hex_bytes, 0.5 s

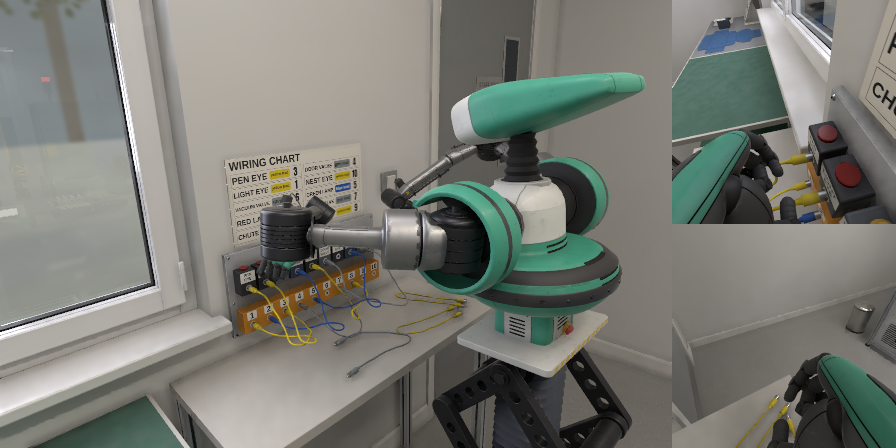R 269 419 1281, 6 85 53, 99 2 -13, 10, tips 17 29 106, 17 65 108, 6 43 74, -10 40 66, -21 39 59. L -191 425 1050, -30 88 37, 66 -9 75, 13, tips 18 -27 106, 17 -67 107, 7 -43 74, -10 -40 66, -21 -39 59. Base. Camera 666, -1 27 96, 100 5 0

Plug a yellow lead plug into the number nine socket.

74993C9A6692808A80E368008008008008008008008008008008008008008008006C770F62C97A91058FDDC800800800800800800800800800800800800800800800800800800
